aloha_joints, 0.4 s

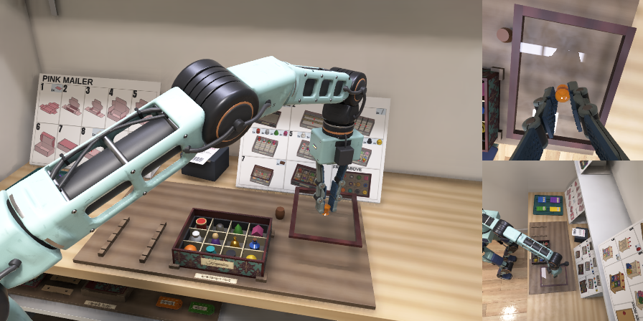R joints 35 62 20 44 -19 76 -56, 631 -314 117, 0 0 -100, 58 -82 0, 19. Torso joints 354. Base. Camera -121 -385 626, 82 31 -48, 36 -93 2
[0.611, 1.085, 0.356, 0.768, -0.325, 1.329, -0.975, 0.14, 0.354, 0.000, 0.000, 0.000]

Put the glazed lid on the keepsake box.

[0.646, 0.949, 0.414, 1.010, -0.354, 1.247, -1.193, 0.07, 0.354, 0.000, 0.000, 0.000]
